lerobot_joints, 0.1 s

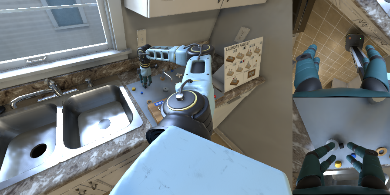R joints 63 92 -77 79 -87 76 28, 371 -611 62, 1 -1 -100, -75 66 -1, 28, tips 19 -22 131, 19 22 131, -19 21 131, -19 -22 131. L joints 4 119 21 117 -52 96 -56, 350 320 330, 0 0 -100, 0 -100 0, 112, tips 19 66 131, 19 -66 131, -19 -66 131, -19 66 131. Torso joints 781. Base. Head -63 47. Camera 89 -72 567, 31 -61 -73, -89 -45 0
{"right_j1.pos": 62.6, "right_j2.pos": 92.5, "right_j3.pos": -76.9, "right_j4.pos": 79.2, "right_j5.pos": -86.5, "right_j6.pos": 75.6, "right_j7.pos": 28.0, "right_grip.pos": 25, "right_thumb_x.pos": 18.6, "right_thumb_y.pos": -22.0, "right_thumb_z.pos": 131.3, "right_index_x.pos": 18.6, "right_index_y.pos": 21.9, "right_index_z.pos": 131.1, "right_middle_x.pos": -18.6, "right_middle_y.pos": 21.5, "right_middle_z.pos": 130.8, "right_ring_x.pos": -18.6, "right_ring_y.pos": -22.0, "right_ring_z.pos": 130.9, "left_j1.pos": 4.1, "left_j2.pos": 119.5, "left_j3.pos": 20.7, "left_j4.pos": 117.2, "left_j5.pos": -52.3, "left_j6.pos": 96.2, "left_j7.pos": -56.2, "left_grip.pos": 100, "left_thumb_x.pos": 18.6, "left_thumb_y.pos": 66.1, "left_thumb_z.pos": 131.0, "left_index_x.pos": 18.6, "left_index_y.pos": -66.2, "left_index_z.pos": 131.0, "left_middle_x.pos": -18.6, "left_middle_y.pos": -66.2, "left_middle_z.pos": 131.0, "left_ring_x.pos": -18.6, "left_ring_y.pos": 66.1, "left_ring_z.pos": 131.0, "t1.pos": 780.7, "forward.pos": 0.0, "left.pos": 0.0, "turn_left.pos": 0.0, "pan.pos": -62.9, "tilt.pos": 47.0}

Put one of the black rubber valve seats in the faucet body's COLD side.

{"right_j1.pos": 61.2, "right_j2.pos": 94.1, "right_j3.pos": -76.4, "right_j4.pos": 81.2, "right_j5.pos": -85.7, "right_j6.pos": 75.1, "right_j7.pos": 62.6, "right_grip.pos": 25, "right_thumb_x.pos": 18.6, "right_thumb_y.pos": -22.1, "right_thumb_z.pos": 131.2, "right_index_x.pos": 18.6, "right_index_y.pos": 22.0, "right_index_z.pos": 131.1, "right_middle_x.pos": -18.6, "right_middle_y.pos": 21.6, "right_middle_z.pos": 130.7, "right_ring_x.pos": -18.6, "right_ring_y.pos": -22.3, "right_ring_z.pos": 130.9, "left_j1.pos": 4.1, "left_j2.pos": 119.5, "left_j3.pos": 20.7, "left_j4.pos": 117.2, "left_j5.pos": -52.3, "left_j6.pos": 96.2, "left_j7.pos": -56.2, "left_grip.pos": 100, "left_thumb_x.pos": 18.6, "left_thumb_y.pos": 66.1, "left_thumb_z.pos": 131.0, "left_index_x.pos": 18.6, "left_index_y.pos": -66.2, "left_index_z.pos": 131.0, "left_middle_x.pos": -18.6, "left_middle_y.pos": -66.2, "left_middle_z.pos": 131.0, "left_ring_x.pos": -18.6, "left_ring_y.pos": 66.1, "left_ring_z.pos": 131.0, "t1.pos": 780.7, "forward.pos": 0.1, "left.pos": 0.0, "turn_left.pos": 0.0, "pan.pos": -62.9, "tilt.pos": 47.0}
